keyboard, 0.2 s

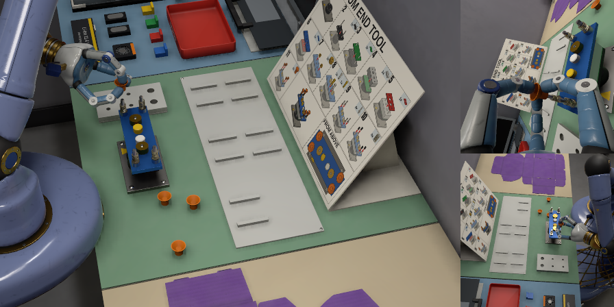R -206 936 1180, 90 19 -39, -15 98 11, 12, tips 0 -13 131, 13 7 132, -13 7 132. Base. Camera 1092, 0 69 73, 100 0 0

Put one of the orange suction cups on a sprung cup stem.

> a2 f14 w2 l1 x12
